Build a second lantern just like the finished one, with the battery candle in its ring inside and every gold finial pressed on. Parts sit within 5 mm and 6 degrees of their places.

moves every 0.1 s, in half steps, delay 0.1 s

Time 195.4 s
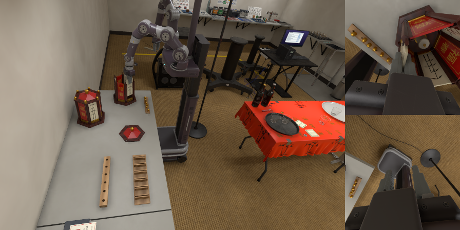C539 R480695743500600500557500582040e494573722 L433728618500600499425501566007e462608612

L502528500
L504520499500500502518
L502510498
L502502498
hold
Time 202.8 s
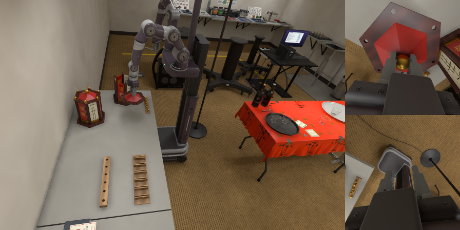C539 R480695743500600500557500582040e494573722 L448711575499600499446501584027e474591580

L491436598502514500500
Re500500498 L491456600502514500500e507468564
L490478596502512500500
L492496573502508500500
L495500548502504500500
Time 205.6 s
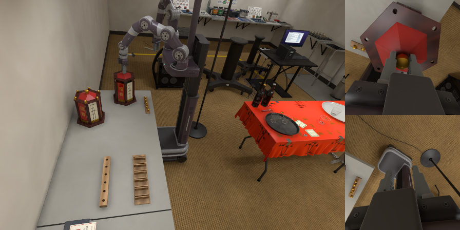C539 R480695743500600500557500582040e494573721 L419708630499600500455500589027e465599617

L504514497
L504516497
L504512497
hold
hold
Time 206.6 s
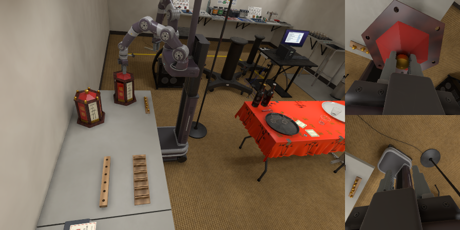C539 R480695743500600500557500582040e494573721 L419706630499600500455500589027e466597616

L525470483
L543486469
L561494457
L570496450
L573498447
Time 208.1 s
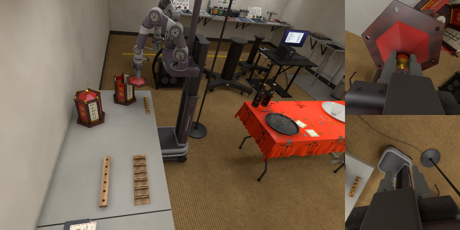C539 R480695743500600500557500582040e494573721 L452702607499600500455500589027e481580603

L475500519500500498500
L455502531501498496500
L438502545501498496500
L429502551501498496500
L427502553501498496500
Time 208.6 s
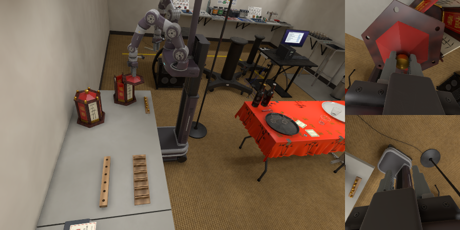C539 R480695743500600500557500582040e494573721 L436703618505600500453502588027e473587609

L429502551501496496500
L432500548501496496500
L443500542502498498500
L457502531502500498500
L475510517
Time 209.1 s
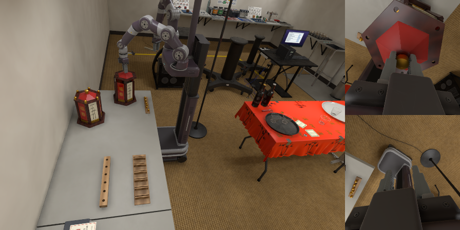C539 R480695743500600500557500582040e494573721 L421704629509600500452505587027e465599615

L489516508
L498516500
L502516498
L504514497
L504512499
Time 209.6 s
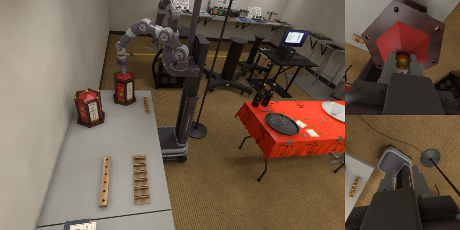C539 R480695743500600500557500582040e494573721 L419709630509600500452504587027e463603616

L502506500
hold
hold
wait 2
L504504497
L504510497
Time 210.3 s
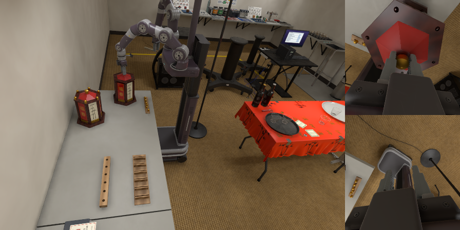C539 R480695743500600500557500582040e494573721 L419710630509600500452504587027e462604616

L502514498
L502514500500498500529
hold
hold
L504498497
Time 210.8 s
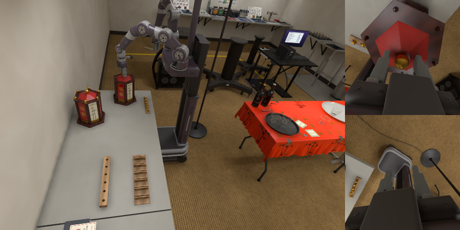C539 R480695743500600500557500582040e494573721 L419714631509600500451504587056e461606617

hold
hold
hold
R502480498 L502478498
R504462497 L505456495
R504444497 L513446481
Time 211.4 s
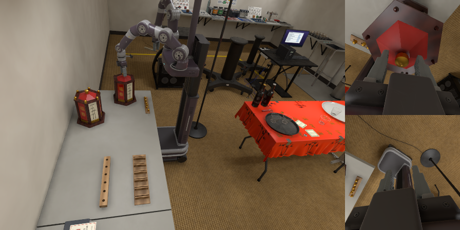C539 R480691743500600500557500582040e496570718 L419709630509600500451504587056e463603616

R501438496 L521448463500498500500
R493448487500496500500 L537462438498496500500
R484470479500492500491 L551480417498494500500
R466506462498486500500 L561488408498492502500
R452540444498478500500 L568492409498490502500
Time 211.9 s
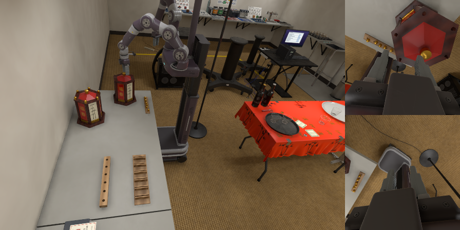C539 R476682739500600500552500586031e498565710 L430701613507600500447503585056e470589606

R449562429500468500500 L571494415498490500500
R451572418500462500500 L575494418498490500500
R458572411498458502500 L580494419500488500500
R467572405498454502500 L582492421500488500500
R474572399498450502500e427554461 L587492424498488500500
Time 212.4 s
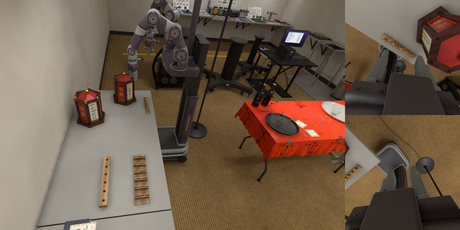C539 R463701717502600500518499598031e478576708 L450699591505600501439502579056e480580593

R480572398498448502500e444564444 L587494426498488500500e538472456
R490572398498446502500e456568431 L588494428500486500500e515484473
R494572397498444502500e442568424 L590494429500486500500e541478451
R498574398500444502500 L590494429498488502500
R503574400500444502500 L592492431498488502500
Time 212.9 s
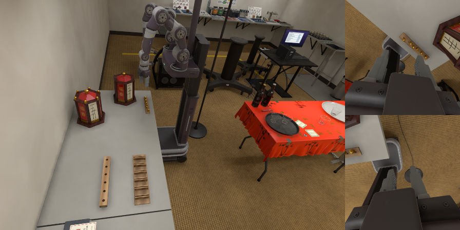C539 R459722689501600501468500595031e462595689 L473697572502600502430500571056e493574580

R507572403498446502500 L591492433498488500500
R511572402496446503500 L593494433498488500500
R515572401496448503500 L593494433498488498500
R517574401496452501500 L593494433496488499500
R519574402496454501500 L590494431496488499500
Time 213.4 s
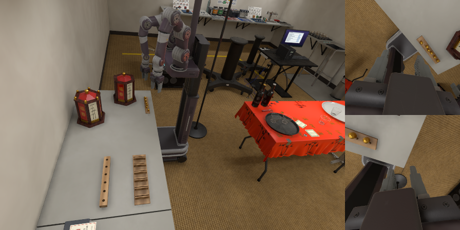C539 R462742662501600501427499568031e459615660 L497696554500600502423499563056e509571568

R520572406496458501500 L588492432498490498500
R523568410498464500500 L586492432498492498500
R523560420498472500500 L581494437498494498500
R517546440496480501500 L563494449497494496500
R509530462496488501500 L542496467497496496500
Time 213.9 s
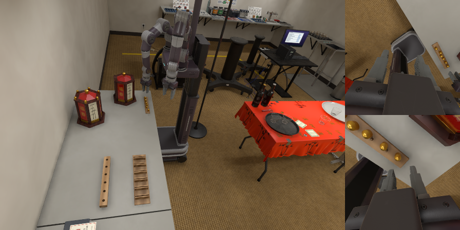C539 R467759639500600501410500544031e468632641 L518694537499600501418498558056e523571560

R505514485 L522496486
R502504498498498500500
L502498502
hold
hold
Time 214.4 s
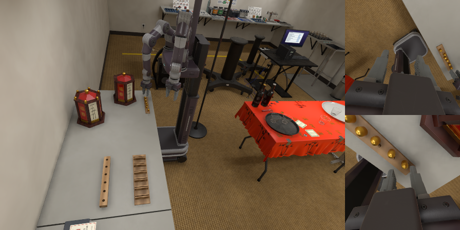C539 R468761637500600500409500542031e469634639 L521694535500600500418499557056e525571560

hold
L501498504
hold
hold
hold
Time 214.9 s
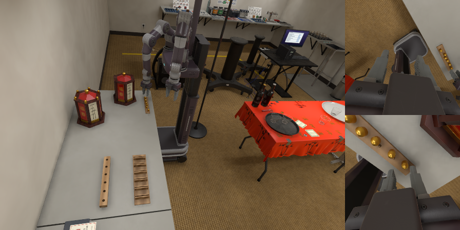C539 R468761637500600500409500542031e469634639 L521694535500600500418500557056e525571560

hold
R499510504
R497524507
R497536507
R497544505
R498536502
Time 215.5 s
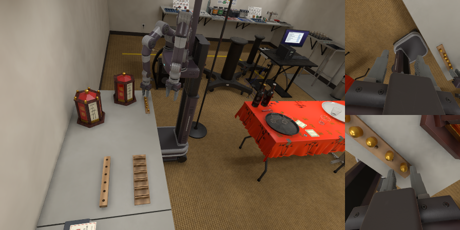C539 R467768638500600500409500542031e468642640 L521694535500600500418500557056e525571560

R500524502
R500512502
hold
L501498504
R502498502500500500469
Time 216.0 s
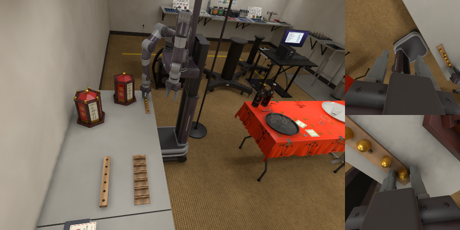C539 R467773638500600500409500542031e468645640 L521694535500600500418500557056e525571560

hold
hold
hold
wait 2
R499482504
R499462506
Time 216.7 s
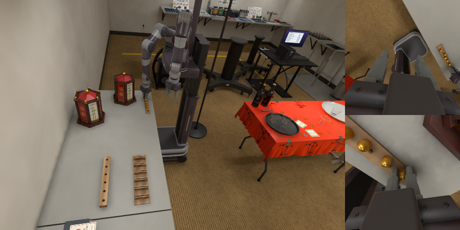C539 R467771638500600500409500542017e468644640 L520694535500600500418500557056e525571560

R497444517
R492430530
R483416548
R474408562
R463406569
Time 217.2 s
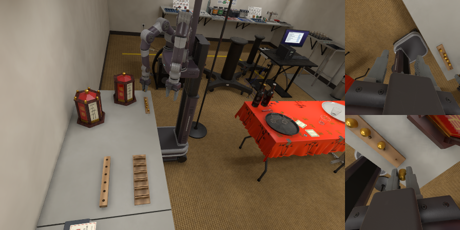C539 R463751647500600499409500542017e463624649 L521694535500600501418499557056e525571560

R456406566
R443408554e473410560 Le500500498
R435410543e469416549 Le500500500
R430418526
R429426512
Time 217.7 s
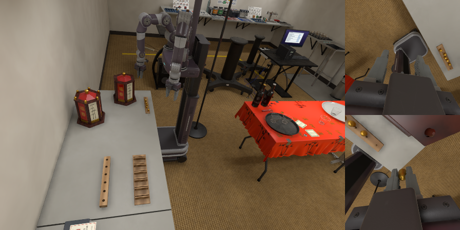C539 R447727660500600500409500541017e457600664 L520694535500600501418500557056e525571559

R422428499
R413430485
R402444468
R397464453
R396480439
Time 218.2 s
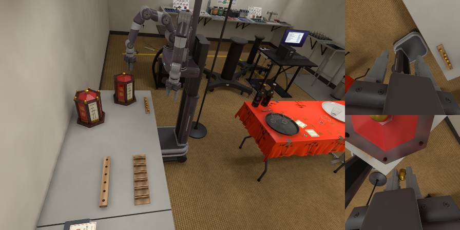C539 R422711654501600501409500542017e456594667 L521694535500600500418500557056e525571560

R401490432498500500500
R413496432
R430500436
R452502454
R470506471
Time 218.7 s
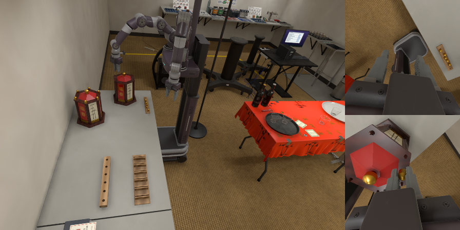C539 R401710637501600501409501542017e448608659 L520694535500600500418500557056e525571560

R485506485
hold
hold
hold
hold
hold
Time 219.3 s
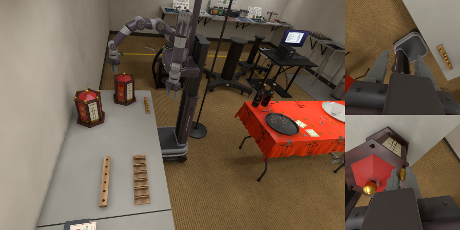C539 R399711635500600500409500542017e447610658 L520694535500600500418500557056e525571560

R503498504
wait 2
R502512508
R502524512
R502528510
R501526504500500502500
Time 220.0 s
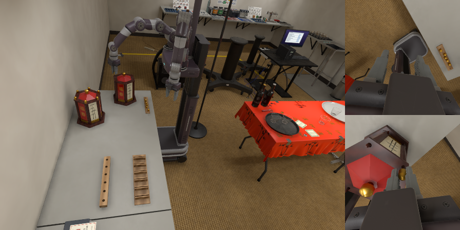C539 R399716636501600500409501542017e446613658 L520694535500600500418500557056e525571560

R502524502
R502520502
R502518502
R505518503
R505520505
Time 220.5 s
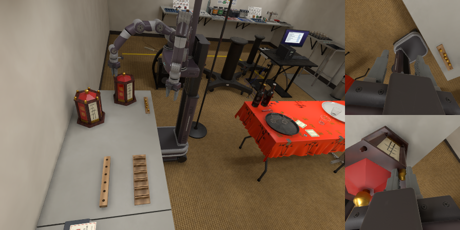C539 R399720636499600500409499542017e446616658 L521694535500600500418499557056e525571560

hold
hold
hold
R505508505
R505502505
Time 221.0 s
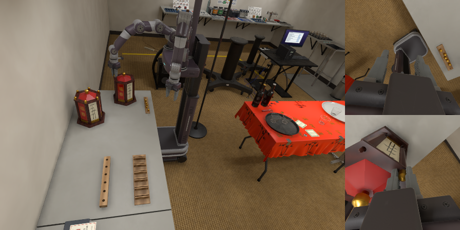C539 R399720636499600500409499542017e445617658 L521694535500600500418500557056e525571560

R505496503
R503490504
hold
R503492504
hold
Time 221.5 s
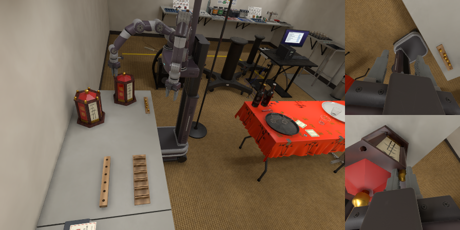C539 R399720636500600500409500542017e446615658 L520694535500600500418500557056e525571560

hold
R502500502
R502502502500500500515
hold
hold
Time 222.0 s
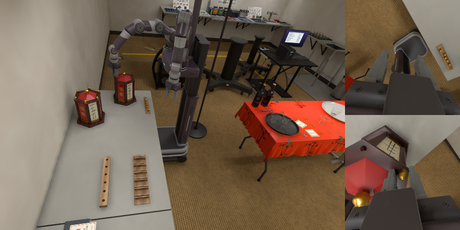C539 R399720636500600500409500542032e446616658 L520694535500600500418500557056e525571560

hold
hold
hold
R501482504
R503460504
R511438502
